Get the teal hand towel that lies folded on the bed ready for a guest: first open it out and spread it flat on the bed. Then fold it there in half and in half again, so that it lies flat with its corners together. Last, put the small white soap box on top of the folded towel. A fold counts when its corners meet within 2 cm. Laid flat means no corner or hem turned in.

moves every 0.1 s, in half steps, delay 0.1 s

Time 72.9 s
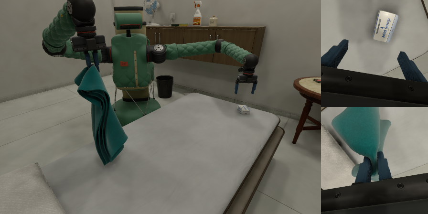C526 R436544421501600500582499557014e353528509 L640616537500600500600500497100e626552663

R497494503500482500500
R497494503500486500500
R499496501500490500500
hold
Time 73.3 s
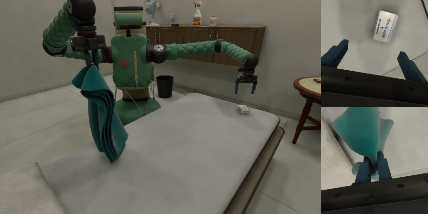C526 R436544421500600500575500567014e353528509 L640616537500600500600500497100e626552663

hold
hold
hold
hold
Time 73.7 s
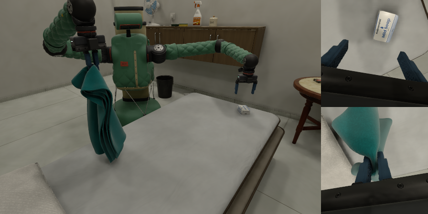C526 R436544421500600500573500568014e353528509 L640616537500600500600500497100e626552663

hold
hold
hold
hold
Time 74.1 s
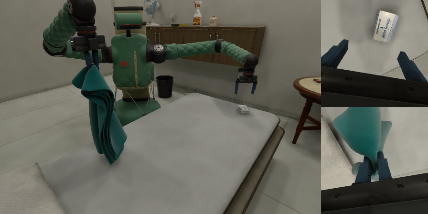C526 R436544421500600500573500568014e353528509 L640616537500600500600500497100e626552663

hold
hold
R499504504
R500516506
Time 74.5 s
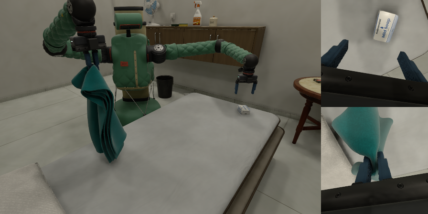C526 R436544421500600500573500568014e353528509 L640616537500600500600500497100e626552663

R501530504
R504538507e500524494
R510544510e504524493
R514546514e504528493
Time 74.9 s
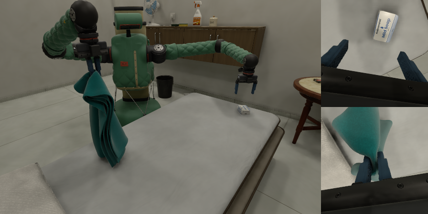C526 R436550421500600500573500568014e351531508 L640616537500600500600500497100e626552663

R520544520499498501500
R524536524
R530528530497500503500
R534520534497500503500
